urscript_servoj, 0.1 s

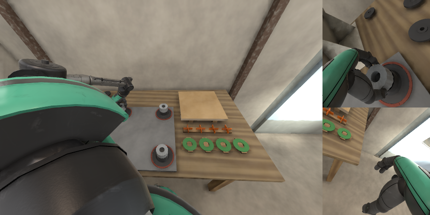R joints 27 107 -39 126 93 -32 3, 401 -337 217, 1 1 -100, 91 42 1, 84, tips 15 -3 124, 24 96 125, 6 96 125, -10 40 66, -22 39 59. L joints 75 93 -104 87 63 -82 135, 255 667 72, 0 0 -100, 66 -75 0, 50, tips 15 -14 124, 24 -80 125, 5 -79 125, -10 -42 56, -22 -42 51. Torso joints 309. Base. Head 45 42. Camera 86 59 590, 48 53 -70, 71 -71 -4
servoj([0.4779, 1.8646, -0.6812, 2.2005, 1.6212, -0.5616, 0.0513]) # right
rq_move(31) # right
set_thumb([0.015, -0.003, 0.124]) # right
set_index([0.024, 0.096, 0.125]) # right
set_middle([0.006, 0.096, 0.125]) # right
set_ring([-0.010, 0.040, 0.066]) # right
set_little([-0.022, 0.039, 0.059]) # right
servoj([1.3147, 1.6169, -1.8216, 1.5110, 1.0952, -1.4244, 2.3632]) # left
rq_move(123) # left
set_thumb([0.015, -0.014, 0.124]) # left
set_index([0.024, -0.080, 0.125]) # left
set_middle([0.005, -0.079, 0.125]) # left
set_ring([-0.010, -0.042, 0.056]) # left
set_little([-0.022, -0.042, 0.051]) # left
set_torso([0.309])
set_base([0.000, 0.000, 0.0000])
set_head([0.7866, 0.7329])

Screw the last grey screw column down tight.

servoj([0.4886, 1.8759, -0.6736, 2.2077, 1.6362, -0.5691, 0.0496]) # right
rq_move(30) # right
set_middle([0.006, 0.097, 0.125]) # right
set_ring([-0.010, 0.041, 0.065]) # right
set_little([-0.021, 0.039, 0.059]) # right
servoj([1.3092, 1.6761, -1.8205, 1.5930, 1.0100, -1.3535, 2.2588]) # left
rq_move(162) # left
set_thumb([0.017, -0.047, 0.116]) # left
set_index([0.022, -0.062, 0.122]) # left
set_middle([0.005, -0.061, 0.120]) # left
set_ring([-0.010, -0.043, 0.056]) # left
set_little([-0.021, -0.041, 0.051]) # left
set_torso([0.304])
